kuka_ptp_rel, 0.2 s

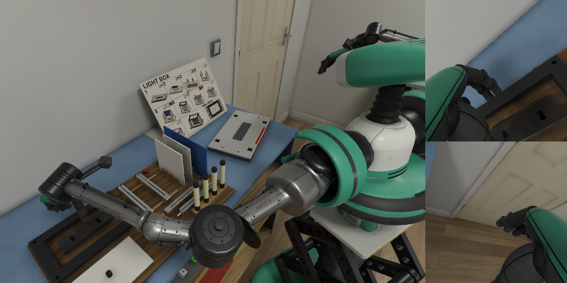R joints 12 109 22 121 98 -71 39, 445 -306 1132, 0 0 -100, 100 0 0, 96, tips 15 -12 123, 21 106 124, 4 106 125, -13 107 122, -28 104 102. L joints 113 103 -91 64 93 -66 -21, 343 768 994, 0 0 -100, -93 -36 0, 60, tips 15 -9 124, 24 -84 125, 6 -84 126, -10 -40 66, -22 -39 60. Torso joints 227. Base. Camera -211 638 1554, 70 -38 -60, -48 -88 -1

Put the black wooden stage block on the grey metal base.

L: PTP_REL {A1 -0.90, A2 0.40, A3 -3.06, A4 -0.28, A5 2.40, A6 3.36, A7 -1.10}
L: GRIP(58.6)
L: SET_thumb({thumb_x -0.1, thumb_y -1.1, thumb_z 0.0})
L: SET_index({index_x -0.4, index_y 1.1, index_z -0.1})
